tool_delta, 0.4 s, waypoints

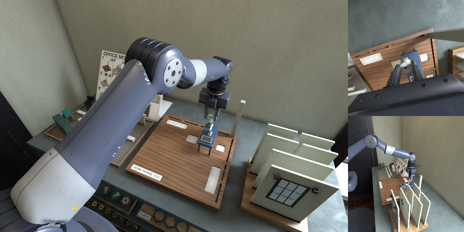R 162 510 597, 0 100 0, 91 0 -41, 30. Base. Camera 660, 1 65 76, 100 -1 0

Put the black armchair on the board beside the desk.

R500500501500500500514 B500500500
